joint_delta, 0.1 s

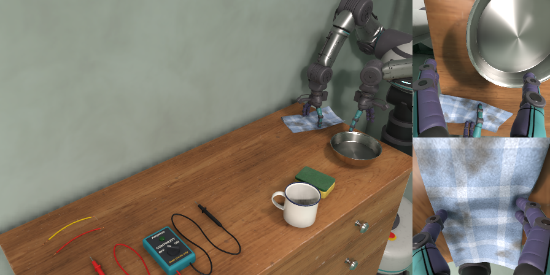R joints 135 -6 0 107 9 -29 104, 333 -161 791, 0 0 -100, -29 -96 0, 70, tips 0 -41 96, 8 40 97, -8 40 96. L joints 120 11 60 92 121 69 68, 336 21 862, 0 0 -100, 100 0 0, 83, tips 0 50 96, 8 -50 97, -8 -50 97. Torso joints 213. Camera 1398 606 1559, -51 -65 -56, -79 62 0

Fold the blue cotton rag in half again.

R511523514529448520414499t500500500i500500500m500501500 Lt500499500i500500500m500501500
